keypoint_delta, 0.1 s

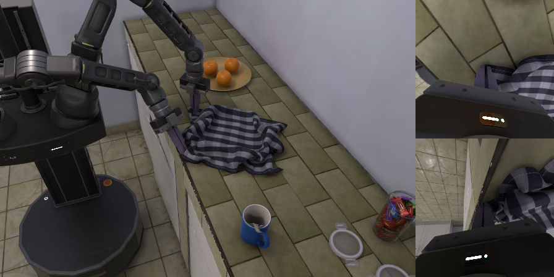R -70 860 828, 46 78 -42, 67 0 74, 2. L -33 865 1071, 1 100 0, 91 -1 -42, 5. Camera 879, 2 70 72, 100 -2 0

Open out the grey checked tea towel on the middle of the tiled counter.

R500501500502501503496502497 L501502500502500497494500501
